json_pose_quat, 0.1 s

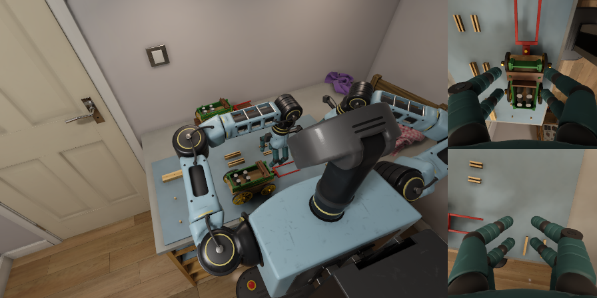R 401 -307 985, 34 6 -94, 17 -98 0, 24, tips 19 -20 131, 19 20 131, -19 20 131, -19 -20 131. L 371 -57 984, 7 12 -99, -100 0 -7, 59, tips 19 38 131, 19 -37 131, -19 -37 131, -19 37 131. Base. Camera -101 240 1629, 66 -17 -74, -33 -94 -8
{"right": {"position": [0.401, -0.307, 0.985], "rotation": [0.016, -0.981, -0.086, -0.173], "gripper": 0.024, "thumb": [0.019, -0.020, 0.131], "index": [0.019, 0.020, 0.131], "middle": [-0.019, 0.020, 0.131], "ring": [-0.019, -0.020, 0.131]}, "left": {"position": [0.371, -0.057, 0.984], "rotation": [0.070, -0.705, 0.705, 0.018], "gripper": 0.059, "thumb": [0.019, 0.038, 0.131], "index": [0.019, -0.037, 0.131], "middle": [-0.019, -0.037, 0.131], "ring": [-0.019, 0.037, 0.131]}, "base": [0.000, 0.000, 0.000]}

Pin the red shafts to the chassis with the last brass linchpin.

{"right": {"position": [0.401, -0.306, 0.985], "rotation": [0.015, -0.981, -0.086, -0.173], "thumb": [0.019, -0.021, 0.131], "ring": [-0.019, -0.019, 0.131]}, "left": {"position": [0.370, -0.004, 1.021], "rotation": [0.071, -0.706, 0.705, 0.022], "index": [0.019, -0.038, 0.131], "middle": [-0.019, -0.038, 0.131], "ring": [-0.019, 0.038, 0.131]}}
